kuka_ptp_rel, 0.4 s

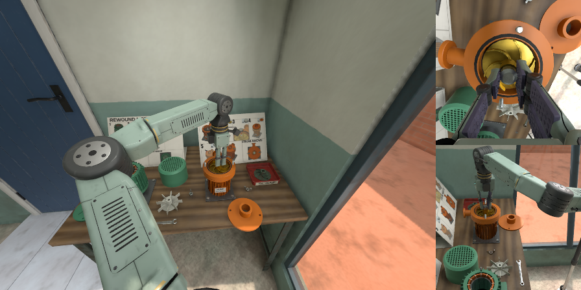R joints -38 110 83 95 70 95 23, 725 -111 193, 0 0 -100, -99 -13 0, 23. Torso joints 610. Base. Camera 243 -16 599, 82 -15 -56, -18 -98 0

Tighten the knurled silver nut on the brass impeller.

PTP_REL {A1 0.66, A2 -4.02, A3 -3.52, A4 0.11, A5 3.57, A6 3.82, A7 43.07}
GRIP(0.0)
